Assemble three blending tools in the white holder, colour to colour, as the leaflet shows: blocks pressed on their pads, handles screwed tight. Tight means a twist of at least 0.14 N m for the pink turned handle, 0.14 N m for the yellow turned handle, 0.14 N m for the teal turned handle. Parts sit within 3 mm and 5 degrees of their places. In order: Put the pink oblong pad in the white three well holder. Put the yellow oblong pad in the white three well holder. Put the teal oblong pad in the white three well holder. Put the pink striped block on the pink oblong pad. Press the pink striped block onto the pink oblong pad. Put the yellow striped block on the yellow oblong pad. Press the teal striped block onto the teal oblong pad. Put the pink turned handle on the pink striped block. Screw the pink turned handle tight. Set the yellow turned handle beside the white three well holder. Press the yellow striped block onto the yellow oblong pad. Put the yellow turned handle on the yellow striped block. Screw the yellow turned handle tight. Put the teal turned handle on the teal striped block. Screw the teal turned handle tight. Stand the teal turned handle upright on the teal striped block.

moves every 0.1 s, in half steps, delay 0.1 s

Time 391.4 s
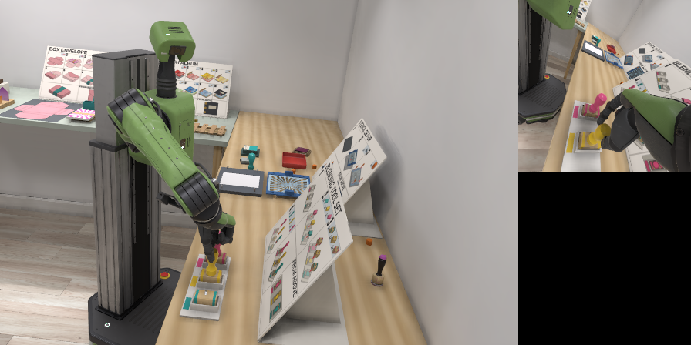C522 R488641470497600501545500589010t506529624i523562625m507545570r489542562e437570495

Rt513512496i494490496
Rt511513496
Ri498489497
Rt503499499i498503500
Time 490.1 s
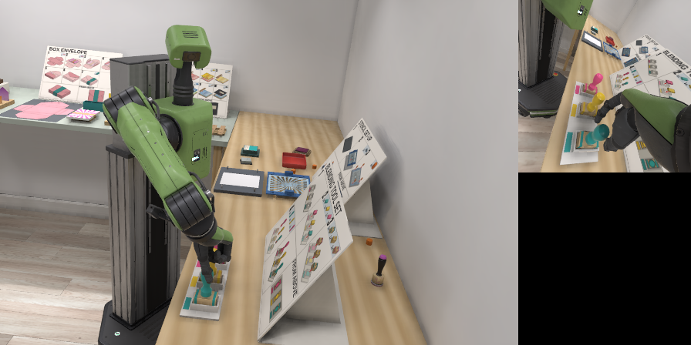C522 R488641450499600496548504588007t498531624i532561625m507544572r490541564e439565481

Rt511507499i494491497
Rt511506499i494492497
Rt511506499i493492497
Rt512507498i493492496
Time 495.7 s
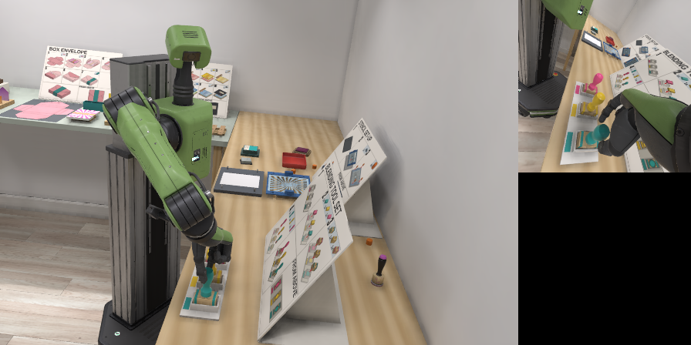C522 R488641450499600496548504588016t504524624i527567625m507544572r490541564e439565481

Rt506512499i496489498
Rt510513499i493487497
Rt511507500i494491498
Ri494492497
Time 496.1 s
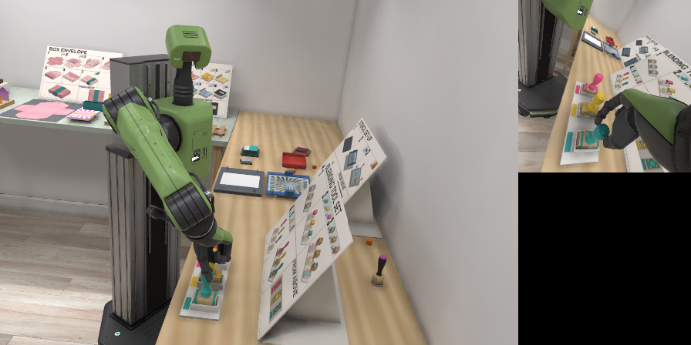C522 R488641450499600496548504588002t501534624i530558625m507544572r490541564e439565481

Rt511506499i493493497
Rt512507498i493493496
Rt513508497i493492496
Rt513509497i493492496
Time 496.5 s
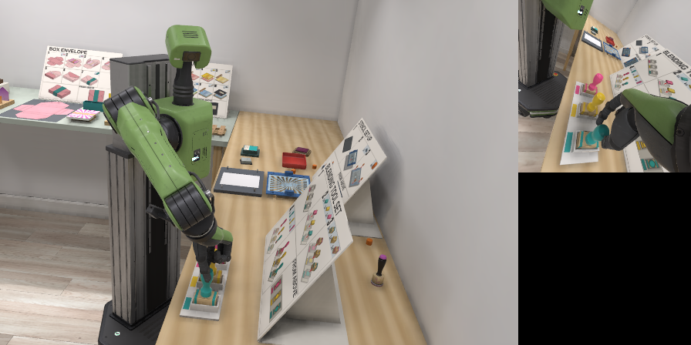C522 R488641450499600496548504588008t504530624i526561625m507544572r490541564e439565481

Rt513511496i493491496
Rt512512496i494490496
hold
Rt503499500i497502500
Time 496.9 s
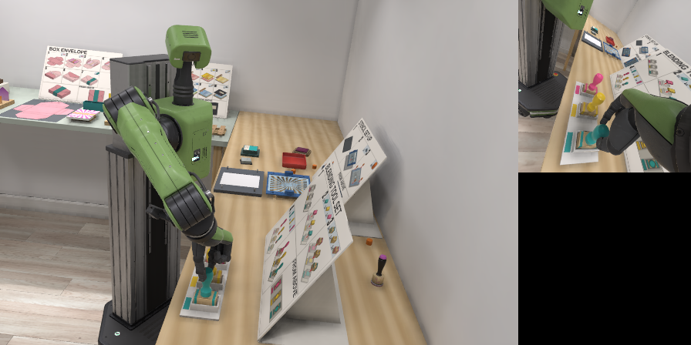C522 R488641450499600496548504588013t515527624i517564625m507544572r490541564e439565481

Rt501496500i498505500
Rt500495500i499505500
Rt496497500i504503500
Rt488500500i510500500
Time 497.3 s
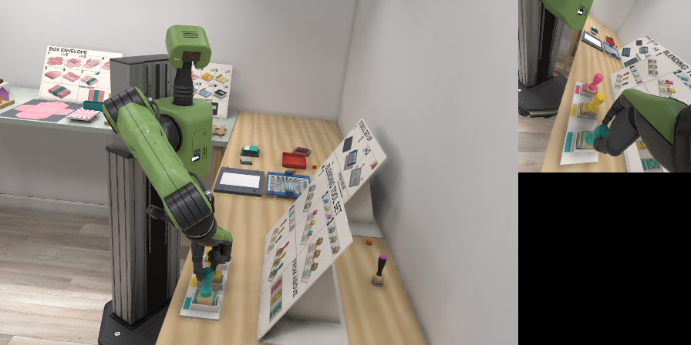C522 R488641450499600496548504588018t517523624i515568625m507544572r490541564e439565481

Rt483506500i516495500
Rt484509500i515492500
Rt492510500i507491500
Rt502511499i498489498
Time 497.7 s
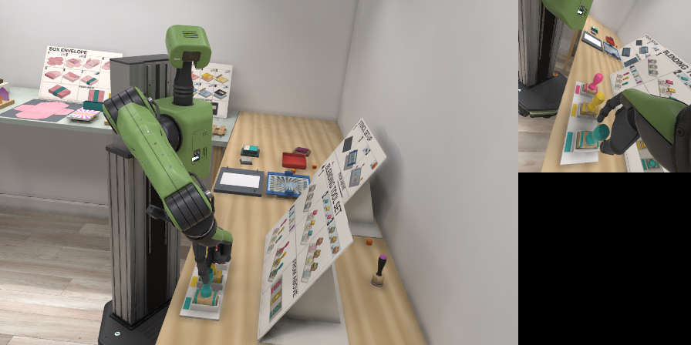C522 R488641450499600496548504588011t499528624i532564625m507544572r490541564e439565481

Rt509513499i493487497
Rt512508499i494490497
Ri494492498
Rt511506499i494492497
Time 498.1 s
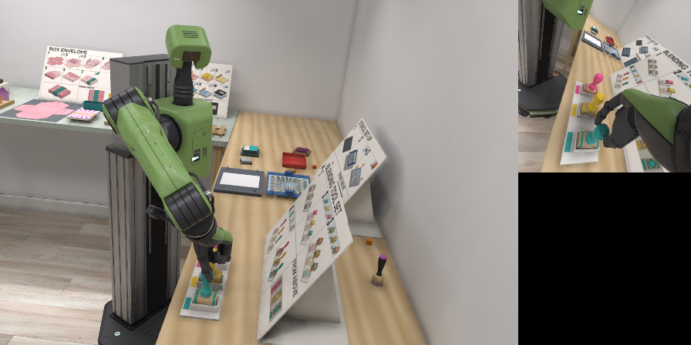C522 R488641450499600496548504588002t500534624i530558625m507544572r490541564e439565481

Rt511507499i493493497
Rt512508498i493492496
Rt513509497i492492496
Rt513510496i492491496
